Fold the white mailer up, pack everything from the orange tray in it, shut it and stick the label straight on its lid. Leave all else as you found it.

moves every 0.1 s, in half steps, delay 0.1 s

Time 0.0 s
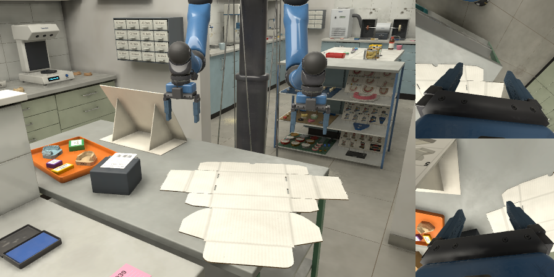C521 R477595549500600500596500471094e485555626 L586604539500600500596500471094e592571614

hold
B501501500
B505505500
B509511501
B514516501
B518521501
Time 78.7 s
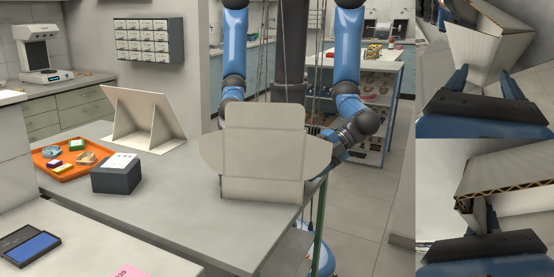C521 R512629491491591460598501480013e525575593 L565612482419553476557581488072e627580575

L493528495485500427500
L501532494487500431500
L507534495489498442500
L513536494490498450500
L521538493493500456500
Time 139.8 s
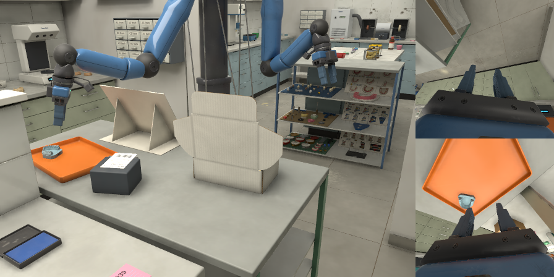C521 R367594546476597497519501402050e440554600 L626579616516593466590500544041e575572686

R399552579498558502500
R421542563500544500500
R463520531500520502500
R493504507500506502500
hold
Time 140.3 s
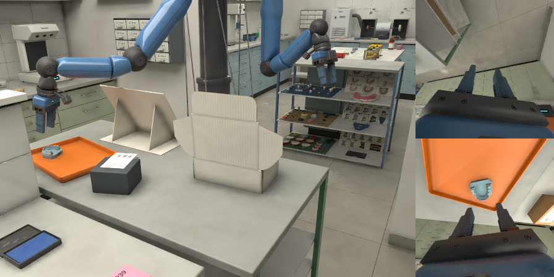C521 R349604561476597505482501402050e429548602 L625579616516593466590500544041e575572686

hold
hold
R498500502
R496502501
hold
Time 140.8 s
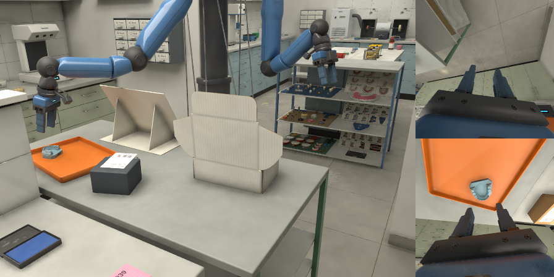C521 R349604561476597505482501402050e429548602 L626579616516593466590500544041e575572686

hold
hold
R502518502500498500540
R501540506500496500500
R499550508
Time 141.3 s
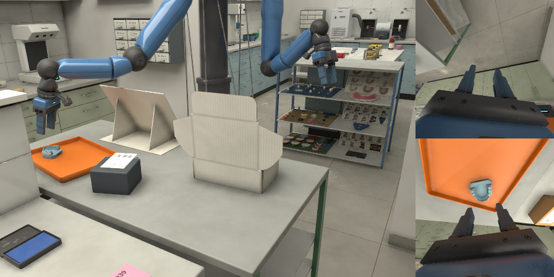C521 R349607561476597505483501401050e429547603 L626579616516593466590500544041e575572686

R499548504500498500500
R502544502500496500500
R502542500
R502538500
R502534502
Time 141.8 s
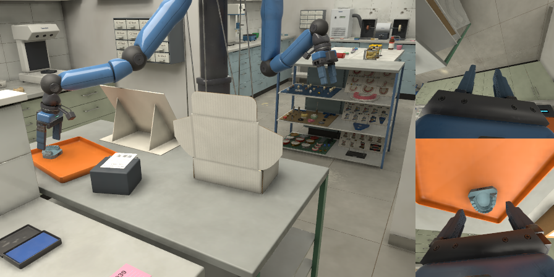C521 R349620562476597504485501401090e428547603 L626579616516593466590500544041e575572686

R502530500
R500526498
R500522498
R500518498
R500510498
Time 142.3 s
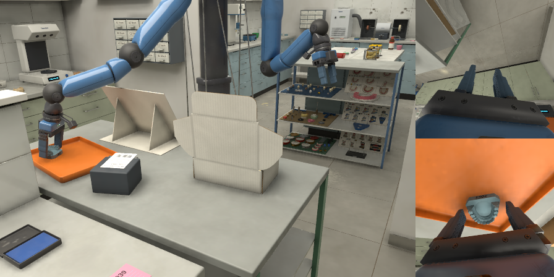C521 R349628562476597504485501401090e426544601 L626579616516593466590500544041e575572686

R500502500
hold
hold
R500500500498500500460
R500500500500500500460
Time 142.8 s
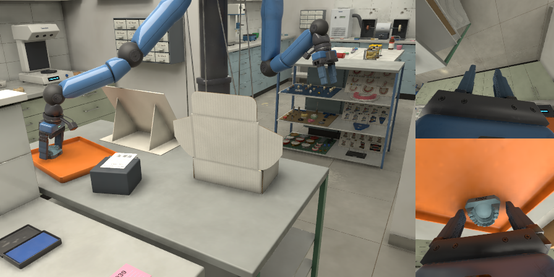C521 R349629562476597504485501401090e425543600 L626579616516593466590500544041e575572686

R500500500500500500460
R500498500500498500460
R500500500500500500460
R500500500500500500490
R500500500500500500490
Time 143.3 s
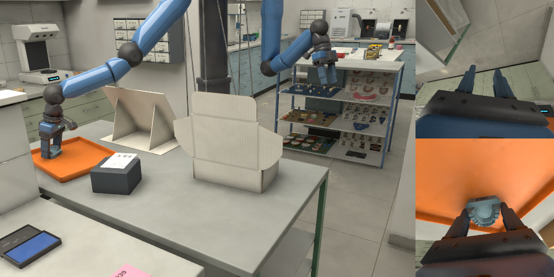C521 R349629562476597504486500401068e425543601 L626579616516593466590500544041e575572686

R500500500500500500490
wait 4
R504468501502500498500
R510434498503498494500
R525414480503494494500
R545408458501492496500
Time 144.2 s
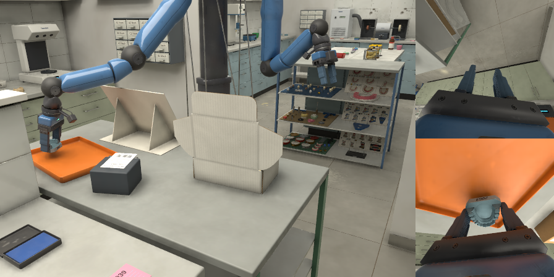C521 R350620561478597505487502401068e428546602 L626579616516593466590500544041e575572686

R566414441498488498500
R577424433496486501500
R582428428495484503500
R583428424496484501500
R586428426496484501500
